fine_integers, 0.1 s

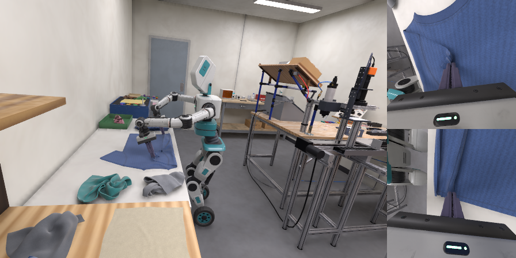R 429 -57 845, -34 -4 -94, 93 11 -35, 2. L 453 458 844, -34 -4 -94, 93 11 -34, 3. Base. Camera 287 1750 1455, -8 -95 -29, -99 5 9
42859,-5654,84501,-19183,-21549,3874,185,45315,45758,84449,-19123,-21599,3801,294,0,0,0

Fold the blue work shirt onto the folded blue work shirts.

43762,-5609,84498,-19186,-21561,3862,177,45868,45797,84499,-19123,-21600,3779,98,-1,0,0
